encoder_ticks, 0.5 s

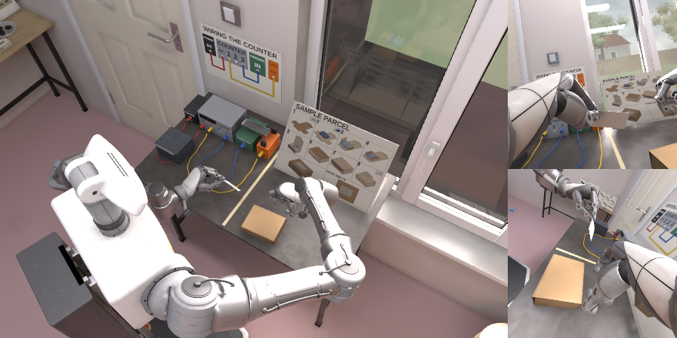R joints 62 33 -77 86 111 -48 -50, 557 25 109, -19 11 -98, -14 98 14, 24, tips 15 23 123, 17 79 123, 7 47 80, -11 44 71. L joints -14 48 -40 138 119 56 -69, 447 230 165, 79 -21 -57, -61 -37 -70, 0, tips 18 -44 132, 19 -54 135, 7 -48 67, -11 -46 60. Torso joints 808. Base. Camera 51 -558 1463, 33 47 -82, 79 -62 -4
2757,2418,1177,3027,3310,1499,1484,24,15,23,123,17,79,123,7,47,80,-11,44,71,1892,2592,1594,3614,3396,2691,1258,0,18,-44,132,19,-54,135,7,-48,67,-11,-46,60,808,0,0,2048

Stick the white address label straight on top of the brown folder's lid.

2757,2418,1177,3028,3310,1499,1484,24,15,23,122,16,78,123,7,47,81,-11,44,71,1967,2359,1522,3548,3382,2767,1177,0,20,-77,114,26,-16,110,7,-48,67,-11,-45,61,808,0,0,2048
